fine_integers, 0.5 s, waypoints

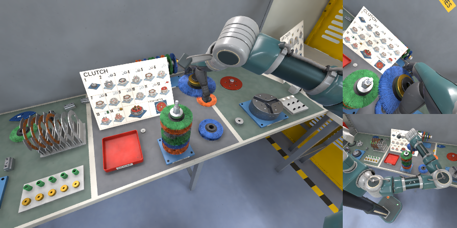R 546 -113 355, 5 -4 -100, 95 31 3, 96, tips 16 -19 119, 21 116 118, 4 115 120, -12 111 119, -28 108 99. Base. Head -3 49. Camera 132 -7 694, 66 -4 -75, -6 -100 0
54562,-11331,35452,18077,24919,-48,9600,1604,-1878,11889,2149,11634,11792,399,11512,12026,-1246,11077,11947,-2827,10850,9903,0,0,0,-594,8485

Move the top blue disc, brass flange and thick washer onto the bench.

60155,-26349,34580,18098,24958,-201,9600,1501,-765,12231,2081,10756,12117,389,11141,12069,-1231,10880,12011,-2830,10851,9902,5,-26,-2,-600,8484
